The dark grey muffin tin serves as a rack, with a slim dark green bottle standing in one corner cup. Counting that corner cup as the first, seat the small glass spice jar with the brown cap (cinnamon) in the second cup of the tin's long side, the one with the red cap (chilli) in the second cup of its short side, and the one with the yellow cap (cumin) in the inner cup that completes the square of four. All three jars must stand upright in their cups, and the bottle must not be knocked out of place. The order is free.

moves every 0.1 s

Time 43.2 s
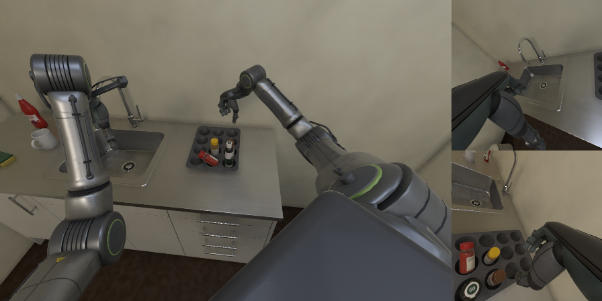C543 R507628441501600501438500579059t518517648i525594649m505594649r485595645l467598630e578606364 L413593364500600500563500422114t518513647i525376648m505376649r485375645l467377622e435602287

R480508489502507490500t500490500i500510500m500509500r500510500l500509500
R473511486503509487500m500507500
R467514483503510485500t500496500
R465516483504511484500
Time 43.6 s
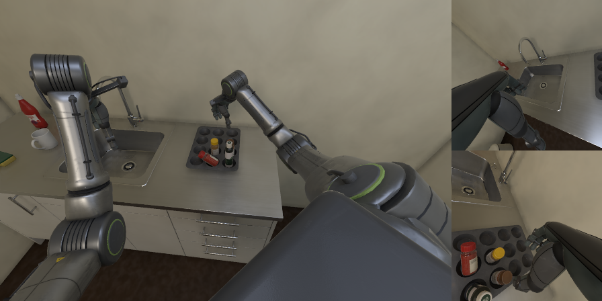C543 R499633437516599502448507585076t518509648i525603649m505602649r485603645l467605630e564614363 L413593364500600500563500422114t518513647i525376648m505376649r485375645l467377622e436602287

R465517482504512483500l500501500
R466518482504513482500
R466519482504513482500
R466520481504512482500l500502499
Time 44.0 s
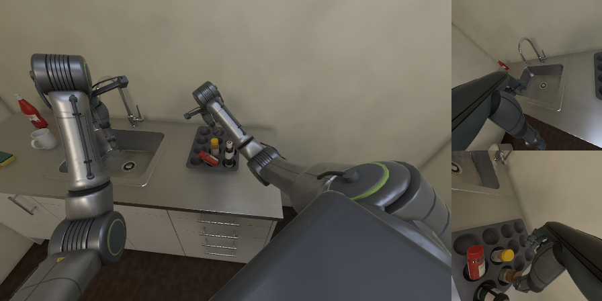C543 R488640432536593502464512592076t518509648i525603649m505602649r485603645l467605630e539622357 L413593364500600500563500422114t518513647i525376648m505376649r485375645l467377622e436602287

R465520481504512481500
R463521480504512481500
R462522480504513481500l499505499
R462524480504513481500l499505499
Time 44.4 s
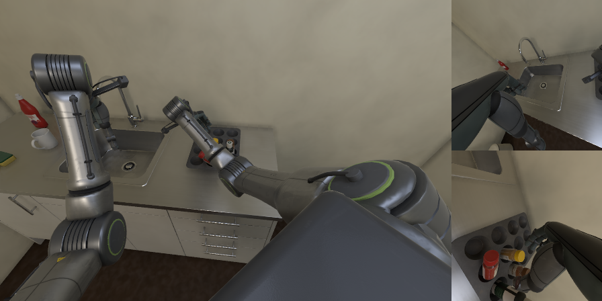C543 R477648426556583498482514597076t518509648i525603649m505602649r485603645l467606630e515625348 L414593364500600500563500422114t518513647i525376648m505376649r485375645l467377622e437602287

R465524481504512482500
R469525483504510483500l500498500
R476523485503508487500
R483521488503506490500
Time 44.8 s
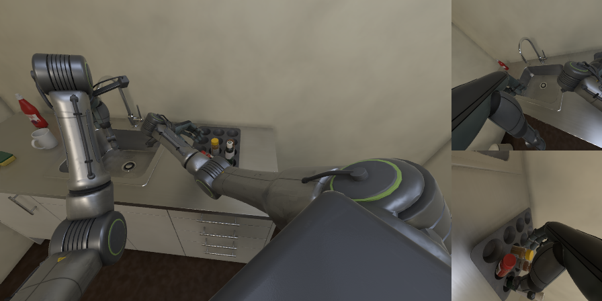C543 R468656420570571493497513599076t518509648i525603649m505602649r485603645l468602631e497619342 L414593364500600500563500422114t518513647i525376648m505376649r485375645l467377622e437602287

R490519492502503494500l500502499
R495517496501502497500l500502499
R498511497
Rl499502499
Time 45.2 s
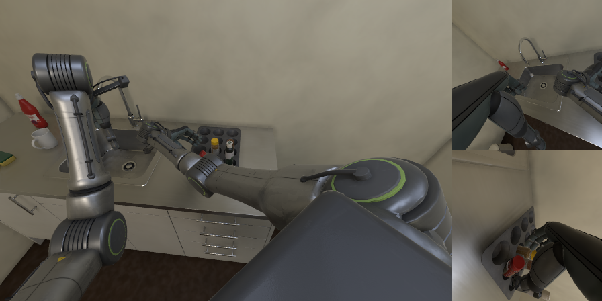C543 R466662419573568492501512599076t518509648i525603649m505602649r485603645l469599632e492615341 L414593364500600500563500422114t518513647i525376648m505376649r485375645l467377622e437602287

Rl499503499
hold
Rl499505499
Rt500502500i500498500m500499500r500499500l498508498
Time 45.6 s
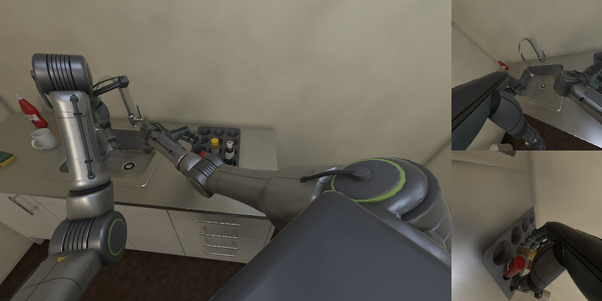C543 R466662419572568492500512599076t518509648i525603649m505602649r485603645l469599632e492615340 L414593364500600500563500422114t518513647i525376648m505376649r485375645l467377622e437602287

R502500499t500505500i500494500m500495500r500496500l499504498
R505503499t500509500i500491500m500492500r500492500l499498499
R510507498t500511500i500489500m500490500r500490500l499493499
R513510497t500511500i500489500m500489500r500489500
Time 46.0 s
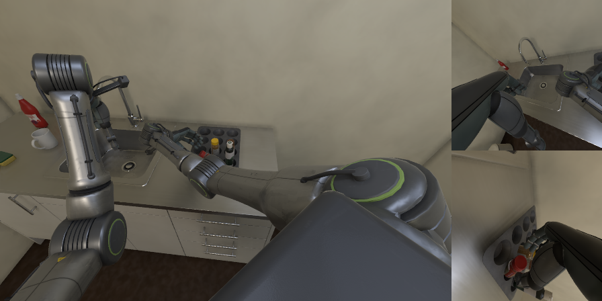C543 R468664419572568492500512599056t518518648i525592649m505593649r485594645l467597631e493616340 L414593364500600500563500422114t518513647i525376648m505376649r485375645l467377622e437602287

R515510497t500510500i500489500m500489500r500489500l500494499
R515509498500500500500t500509500i500489500m500489500r500489500l500493500
R513508498t500509500i500494500m500490500r500494500l500491500
R509506498t500508500i500496500m500495500r500494500l500490500
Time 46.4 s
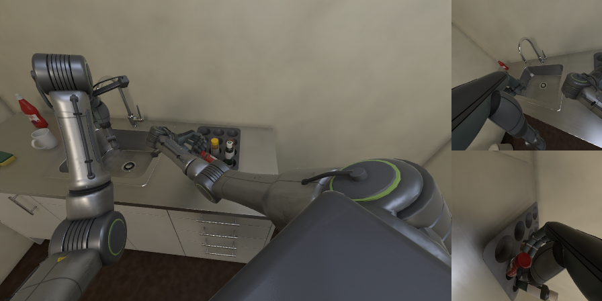C543 R472668419572569492500512599034t518529648i525581649m505580649r485583645l467587630e497621339 L414593364500600500563500422114t518513647i525376648m505376649r485375645l467377622e437602287

Rt500502500m500500499r500494500l500490500
R503501498t501515496i499490498m500498499
Rt503528490i499483495m500494497
Rt503530490i499483495m500492498
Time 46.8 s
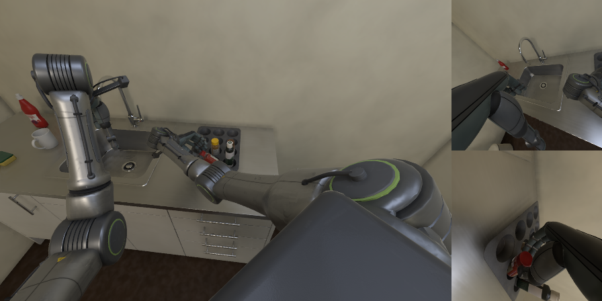C543 R473668419572568492500512599030t518532647i525581649m505580648r485577645l467579630e498621339 L414593364500600500563500422114t518513647i525376648m505376649r485375645l467377622e437602288

Rt503527492i499481495m500490498r500499500l500499500
R502499498t503525493m501491498r500497500l500497500
Rt503524493i499482495
Rt502520494i499486496m501493498
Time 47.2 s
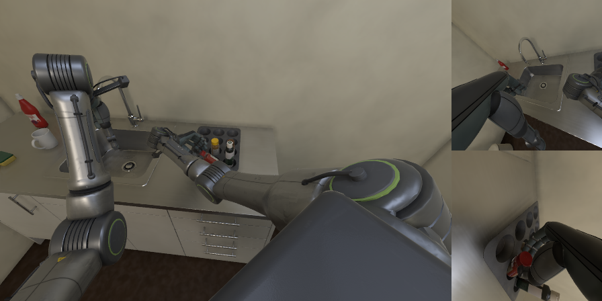C543 R473668419572569492500512599030t518532647i525580649m505579649r485574645l467577630e498621339 L414593364500600500563500422114t518513647i525376648m505376649r485375645l467377622e437602287

R503497498500500502500t502518495i499487497m500494498
R504494498500500505500t501516496i499488497
R505491497501500509500t501515496m500495498
R506488497501500512500
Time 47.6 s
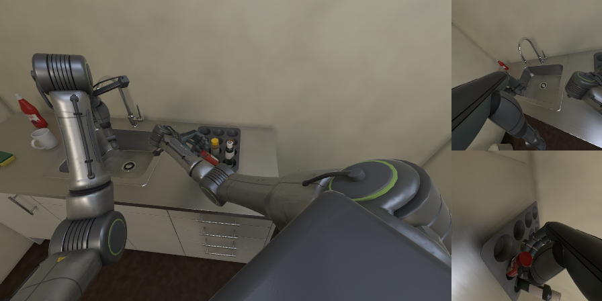C543 R474667419567574492499511599031t518531648i525581649m504579649r485574645l467576630e501624339 L414593364500600500563500422114t518513647i525376648m505376649r485375645l467377622e437602287

R506485496502501515500t501514497i500488497
R507484497502501516500
R508485497502500518500
R511486498502500518500t501516496
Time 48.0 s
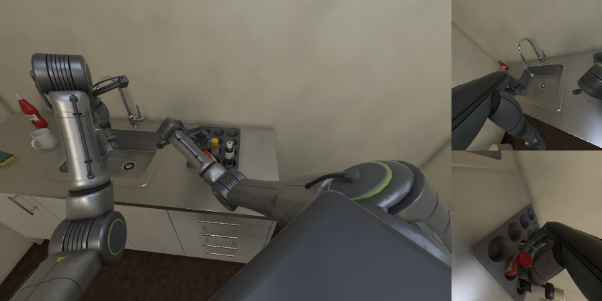C543 R475663419551586494497508600031t518531648i526580649m504579649r485574645l467576630e510630338 L414593364500600500563500422114t518513647i525376648m505376649r485375645l467377622e437602287

R512488497501500518500 L500499498
R513489497501500518500
R514491497501500518500
R515493497502501519500
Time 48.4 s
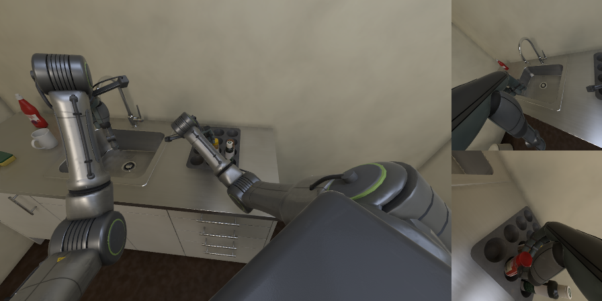C543 R479660418530595496495506600031t518531648i526580649m504579649r485574645l467576630e522635339 L414593364500600500563500422114t518513647i525376648m505376649r485375645l467377622e437602287

R516494497502501519500t501515496i499489497m501496499
R516495497502500518500
R516496497501500517500
R516497497501500516500
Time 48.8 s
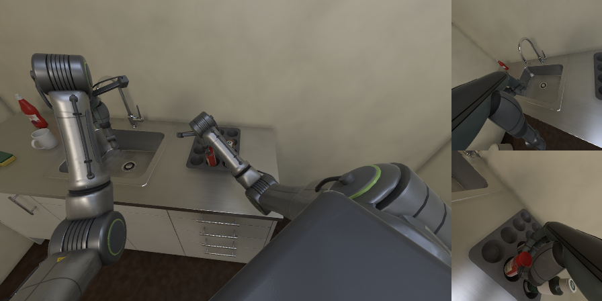C543 R483659418509600498495503600031t518531648i525580649m505579649r485574645l467576630e537639340 L414593364500600500563500422114t518513647i525376648m505376649r485375645l467377622e436602287

R514498498501500514500
R512498498501500512500
R509498497501500510500
R507498498501500507500
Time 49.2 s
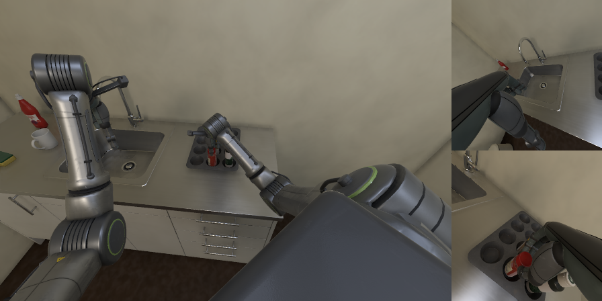C543 R486659418496600499494501600031t518531648i525580649m505579649r485574645l467576630e550640339 L413593364500600500563500422114t518513647i525376648m505376649r485375645l467377622e436602287

R504498498500500504500
R502498498500500502500
hold
hold
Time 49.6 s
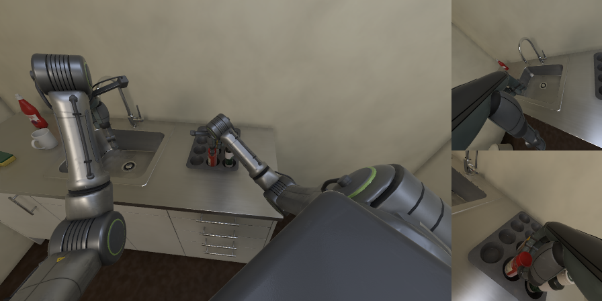C543 R487659418492600499494500600031t518531648i525580649m505579649r485574645l467576630e553640339 L413593364500600500563500422114t518513647i525376648m505376649r485375645l467377622e436602287

Rt503515496m500495498
hold
R501500499
R502503499
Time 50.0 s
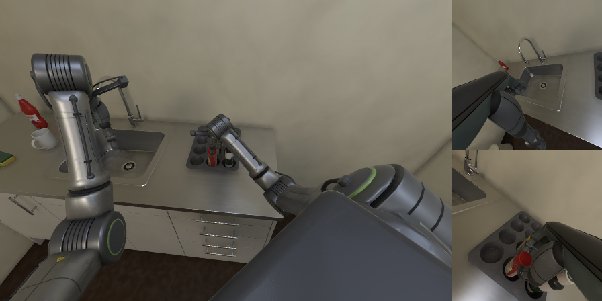C543 R487660418492600499494500600031t519531648i525580649m505579649r485574645l467576630e553640339 L413593364500600500563500422114t518513647i525376648m505376649r485375645l467377622e436602287

R502505499t501517496i499488497
R501505499
R500504499
R500503498
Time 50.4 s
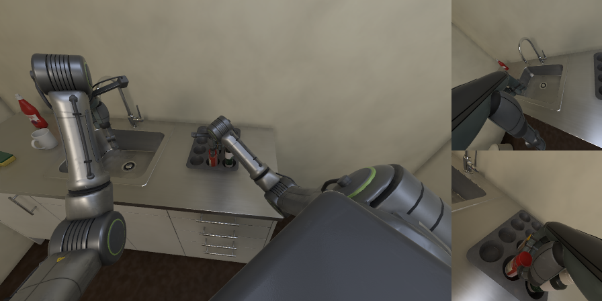C543 R488662418492600499494500600031t519531648i525580649m505579649r485574645l467576630e554641338 L413593364500600500563500422114t518513647i525376648m505376649r485375645l467377622e436602287

hold
R500498498
hold
hold
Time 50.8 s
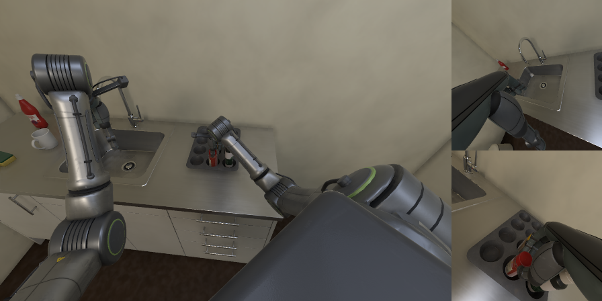C543 R488662418492600499494500600031t519531648i525580649m505579649r485574645l467576630e554641338 L413593364500600500563500422114t518513647i525376648m505376649r485375645l467377622e436602287

hold
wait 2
Rt501511498i499491498m500497500
R499496498t500503500i500497500m500499500
R499490498t500499500i500501500m500501500
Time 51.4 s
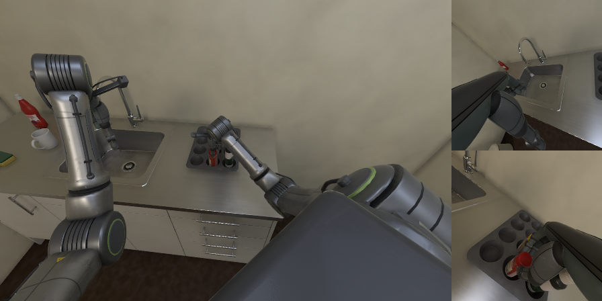C543 R488662418492600499495500600032t518529648i525580650m505579649r485574645l467576630e554641338 L413593364500600500563500422114t518513647i525376648m505376649r485375645l467377622e436602287

R499482498r500501500l500501500
R500470498t500500499i500501499m500501499r500502500l500502500
R500459497t500500499i500501500m500501500
R500450497t500497500i500503500m500504500r500504500l500504500
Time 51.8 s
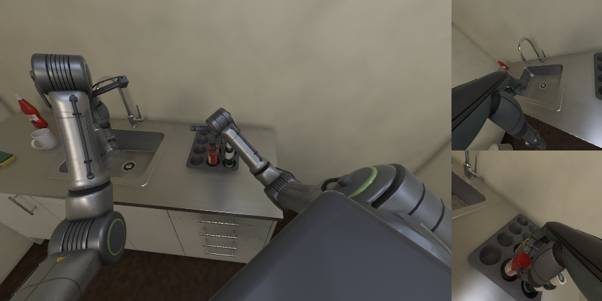C543 R488651417492600500495500600035t518528647i525582649m505581649r485576645l467578630e554638342 L413593364500600500563500422114t518513647i525376648m505376649r485375645l467377622e436602287

R500445496t500493500i500508500m500508500r500509500l500509500
R502444492m500508500r500511500l500512500
R505446488r500511500l500511500
R508455479
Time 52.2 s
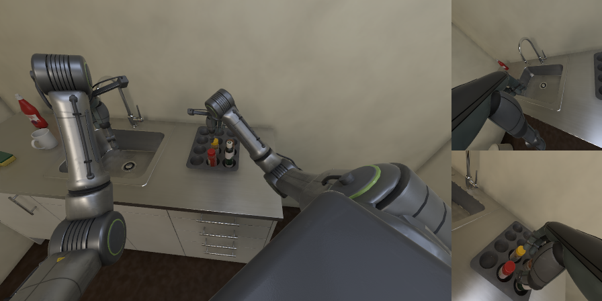C543 R489633415492600500495500600050t518522647i525590649m505589649r485588645l467591630e554630350 L413593364500600500563500422114t518513647i525376648m505376649r485375645l467377622e436602287

R511466472
R511477472
R509486477
R506493485i500499500
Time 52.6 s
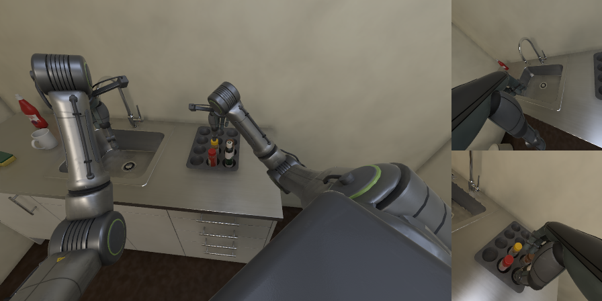C543 R492625407492600500495499600051t518521647i525590649m505589649r485590645l467592630e556628353 L413593364500600500563500422114t518513647i525376648m505376649r485375645l467377622e436602287

hold
hold
hold
hold
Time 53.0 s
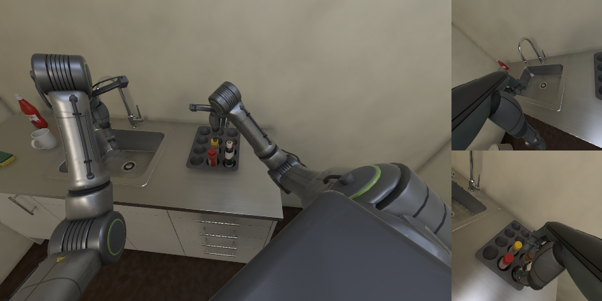C543 R493625406492600499495500600050t518521647i525589649m505589649r485590645l467592630e557628353 L413593364500600500563500422114t518513647i525376648m505376649r485375645l467377622e436602287

R500498498
hold
hold
hold
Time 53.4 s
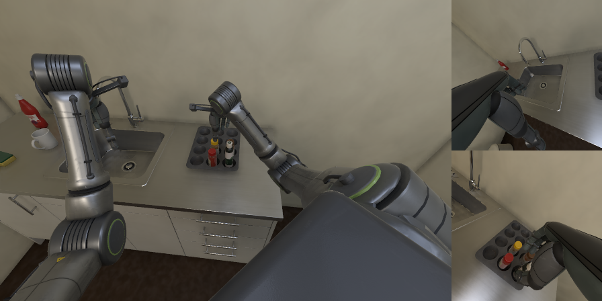C543 R493625406492600499494500600050t518521647i525589649m505589649r485590645l467592630e557628353 L413593364500600500563500422114t518513647i525376648m505376649r485375645l467377622e436602287

hold
hold
hold
hold
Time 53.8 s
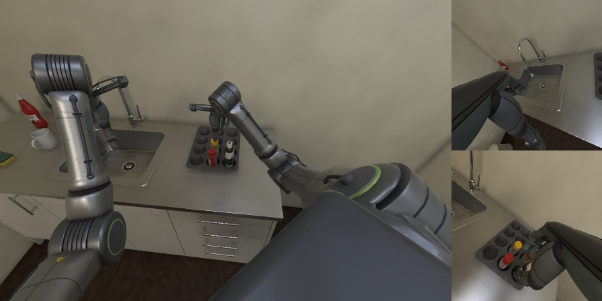C543 R493625406492600499494500600050t518521647i525589649m505589649r485590645l467592630e557628353 L413593364500600500563500422114t518513647i525376648m505376649r485375645l467377622e436602287

done
